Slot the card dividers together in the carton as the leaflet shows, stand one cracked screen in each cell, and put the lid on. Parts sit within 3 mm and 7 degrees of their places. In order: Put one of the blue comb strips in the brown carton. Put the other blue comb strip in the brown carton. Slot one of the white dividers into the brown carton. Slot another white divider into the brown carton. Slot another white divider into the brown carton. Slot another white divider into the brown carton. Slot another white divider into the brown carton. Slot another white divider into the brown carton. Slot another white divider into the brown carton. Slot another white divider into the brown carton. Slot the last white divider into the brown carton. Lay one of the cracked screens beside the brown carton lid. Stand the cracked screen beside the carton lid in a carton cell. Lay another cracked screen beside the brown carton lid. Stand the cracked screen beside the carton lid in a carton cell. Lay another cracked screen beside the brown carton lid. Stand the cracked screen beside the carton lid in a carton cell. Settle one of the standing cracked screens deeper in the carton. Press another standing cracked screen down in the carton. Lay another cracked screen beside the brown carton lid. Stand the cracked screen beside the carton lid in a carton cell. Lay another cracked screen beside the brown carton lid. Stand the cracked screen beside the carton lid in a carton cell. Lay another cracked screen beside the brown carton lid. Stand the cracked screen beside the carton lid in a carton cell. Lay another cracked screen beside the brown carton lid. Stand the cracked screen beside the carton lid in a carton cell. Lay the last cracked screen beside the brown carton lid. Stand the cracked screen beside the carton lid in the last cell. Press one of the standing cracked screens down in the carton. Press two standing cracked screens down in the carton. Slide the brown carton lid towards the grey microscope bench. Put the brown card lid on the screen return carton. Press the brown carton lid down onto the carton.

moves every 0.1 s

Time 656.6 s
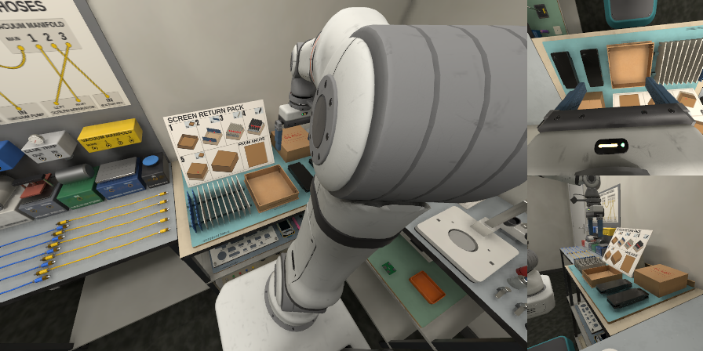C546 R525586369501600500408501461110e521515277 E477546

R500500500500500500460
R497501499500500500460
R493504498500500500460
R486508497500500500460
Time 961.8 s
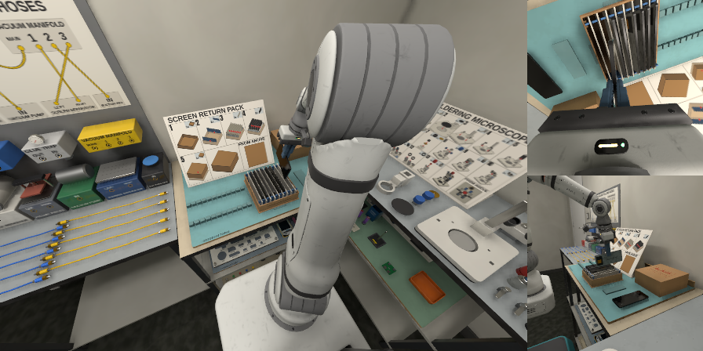C546 R520612383479598508405482476006e524516295 E477546

R494497488495490489500
R494497489495491490500
R495498490496491490500
R496500492497493492500
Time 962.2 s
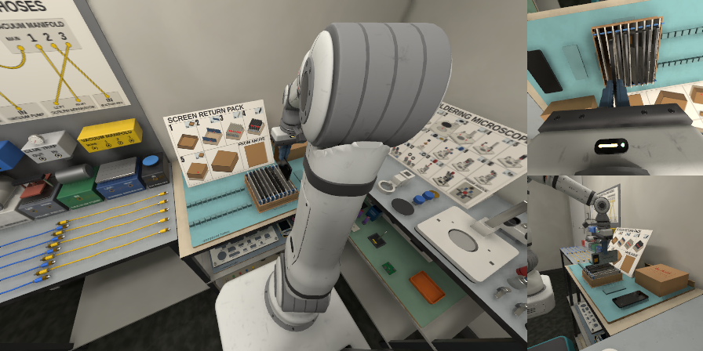C546 R518611379492600501406493466006e522516293 E477546

R497507494498495494500
R498514496498497497500
R500519498499498498500
R500519499
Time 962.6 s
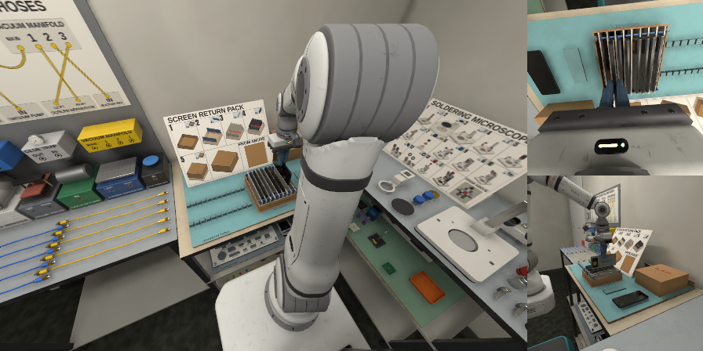C546 R518617378498600499408498461006e521516295 E477546

R500515499500500500500
R500510500
R500505500
hold
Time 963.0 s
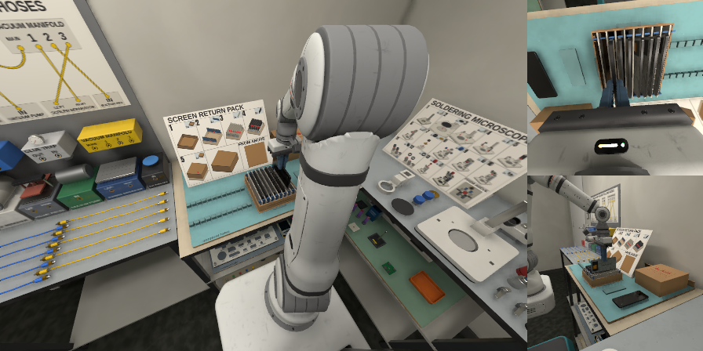C546 R518621377498600499408498461006e521517297 E477546

hold
hold
R501502501
R502504501
R502506501
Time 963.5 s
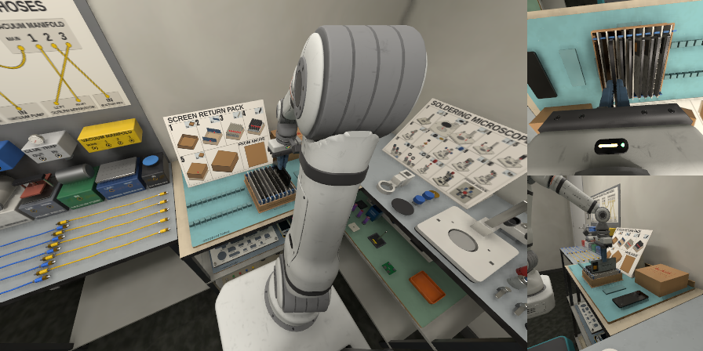C546 R518622378498600499408498461006e521517298 E477546

R501507500
R501511500
R500514500
R500517500
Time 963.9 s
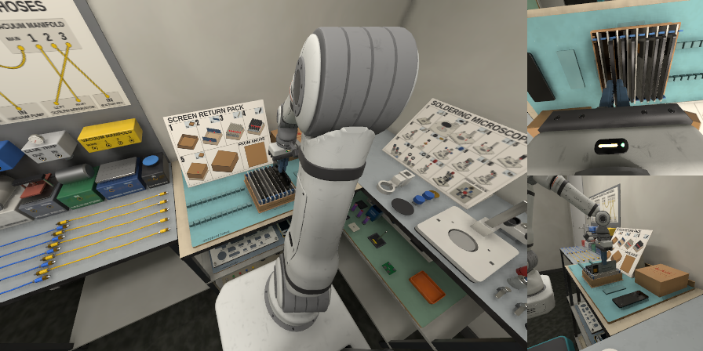C546 R518626378498600499408498461006e521518301 E477546

R500517500
R500514500
R500510500
R500508500
